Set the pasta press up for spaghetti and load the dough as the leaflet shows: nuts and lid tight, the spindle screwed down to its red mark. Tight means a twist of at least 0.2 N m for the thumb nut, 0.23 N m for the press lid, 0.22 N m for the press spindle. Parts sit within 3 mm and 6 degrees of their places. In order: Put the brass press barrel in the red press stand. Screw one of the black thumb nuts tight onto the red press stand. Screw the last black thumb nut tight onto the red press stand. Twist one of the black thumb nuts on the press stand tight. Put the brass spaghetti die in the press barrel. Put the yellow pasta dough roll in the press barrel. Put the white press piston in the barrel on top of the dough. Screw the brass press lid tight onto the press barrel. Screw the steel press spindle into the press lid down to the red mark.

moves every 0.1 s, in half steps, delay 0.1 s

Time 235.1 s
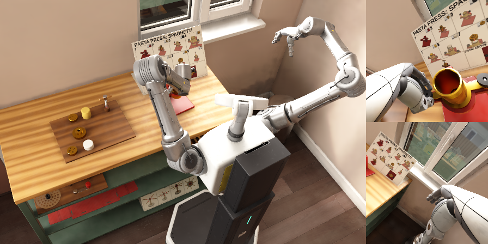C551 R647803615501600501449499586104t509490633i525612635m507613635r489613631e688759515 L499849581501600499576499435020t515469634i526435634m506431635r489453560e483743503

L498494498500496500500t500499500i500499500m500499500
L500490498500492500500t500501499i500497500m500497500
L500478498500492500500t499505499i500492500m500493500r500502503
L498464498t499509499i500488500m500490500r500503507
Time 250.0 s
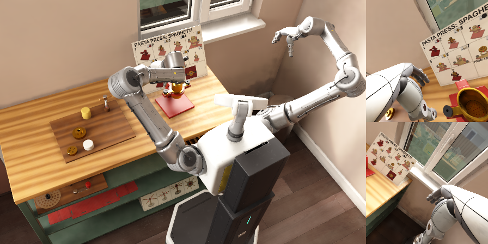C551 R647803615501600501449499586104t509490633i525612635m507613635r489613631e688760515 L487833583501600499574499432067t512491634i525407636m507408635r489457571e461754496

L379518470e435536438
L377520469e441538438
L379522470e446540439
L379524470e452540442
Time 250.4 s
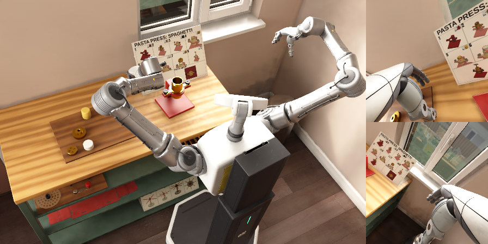C551 R647803615501600501449499586104t509490633i525612635m507613635r489613631e689760515 L458838577502600499573498432067t512491634i525407636m507408635r489457571e443763478

L379526470e458540445
L381526472e463540450
L383530472502502502500e468538455
L383534470e474536460
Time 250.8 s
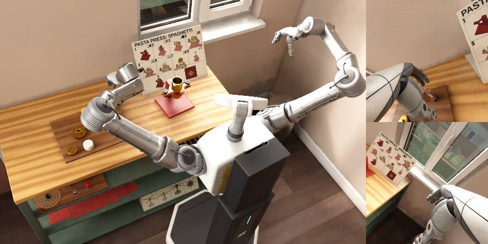C551 R647803615501600501449499586104t509490633i525612635m507613635r489613631e689760515 L436844572501600499573498431067t512491634i525407636m507408635r489457571e437769470

L385536471
L387538473
L389542473500500500500
L394546476e485530492
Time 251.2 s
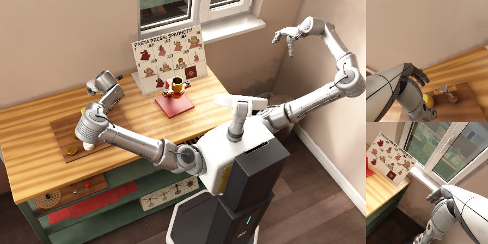C551 R647803615501600501449499586104t509490633i525612635m507613635r489613631e689760515 L411852566501600499572499431067t512491634i525407636m507408635r489457571e432777462

L420544480e488524498
L451538487e491520503
L479522495
L494508499
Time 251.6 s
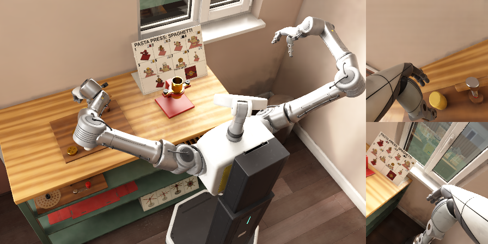C551 R647803615501600501449499586104t509490633i525612635m507613635r489613631e689760515 L396861562501600499572498431067t512491634i525407636m507408635r489457571e429783460

hold
hold
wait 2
L500498498
hold
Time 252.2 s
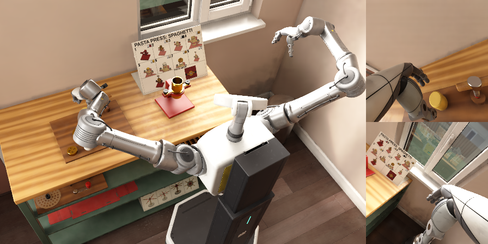C551 R647803615501600501449499586104t509490633i525612635m507613635r489613631e688760515 L396862563501600499572499431067t512491634i525407636m507408635r489457571e429783460

L502498498
hold
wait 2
L502524500e490526502
L502550500
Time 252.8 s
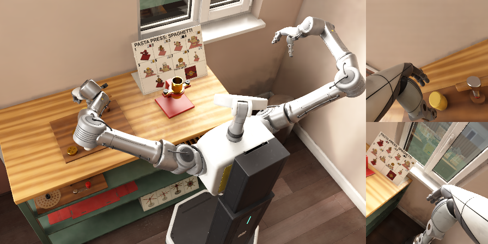C551 R647803615501600501449499586104t509490633i525612635m507613635r489613631e688760515 L396862563501600499572499431067t512491634i525407636m507407635r489457571e428785460

L500558498
L500544498
L500526498
hold
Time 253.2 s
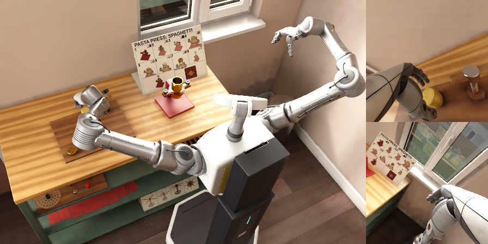C551 R647803615501600501449499586104t509490633i525612635m507613635r489613631e688760515 L396872563501600499572498431067t512491634i525407636m507407635r489457571e426790462

L500500498
hold
hold
hold
L501498494t501495500i500503500m500503500
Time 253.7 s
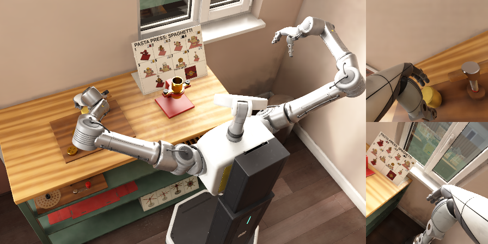C551 R647803615501600501449499586104t509490633i525612635m507613635r489613631e688760515 L396873563501600499572499431067t512491634i525407636m507407635r489457571e426791462

L501498492t501492500i500506499m500507500
Lt502489500i500509499m500510500
Lt502489500i500510500m500511500
Lt502490500i500511500m500511500
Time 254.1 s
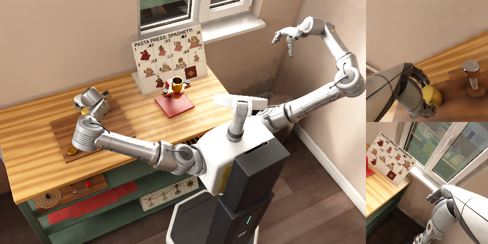C551 R647803615501600501449499586104t509490633i525612635m507613635r489613631e688760515 L396873562501600499572499431050t513482634i525415635m507416635r489457571e426791461

Lt501492500i500510500m500505500
Lt499503500i500499500m500501500
Lt500497499i499500500m500502499
Lt500490498i499503499m500505498r500500497
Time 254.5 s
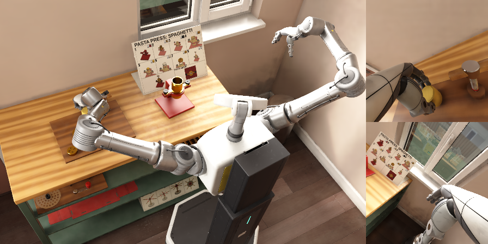C551 R647803615501600501449499586104t509490633i525612635m507613635r489613631e688760515 L396873562501600499572499431042t514479634i525420635m507421636r489457571e426791461

Lt501486498i500506499m500507498
L500494498t501488498i500506499r500500497
L503488496t501487498i500507499m500508498r500500497
L511466494t501487498r500500497
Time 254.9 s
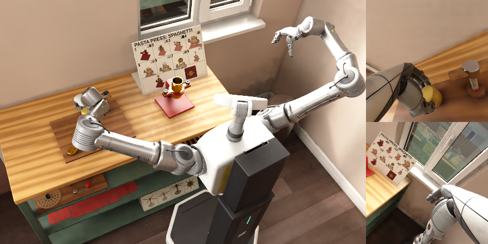C551 R647803615501600501449499586104t509490633i525612635m507613635r489613631e688760515 L396873562501600499572499431039t514477634i526421635m507421635r489457568e426791461

L524442489t501487497i499507499r500500497
L554426480500502500500t501486497r500499497
L579424473500506500500t501486497r500499497e514464460
L596432468500508500500t501486497r500499497
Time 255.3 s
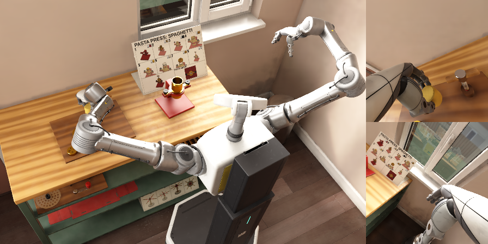C551 R647803615501600501449499586104t509490633i525612635m507613635r489613631e688760515 L404861560501600500571499430039t514477634i526422635m507422635r489456564e427787456

L602440469498508500500t501486497r500499498
L605444473498508498500t501486497
L609448478498510498500t501486497r500498499
L612450481498512500500t501486497e513474494
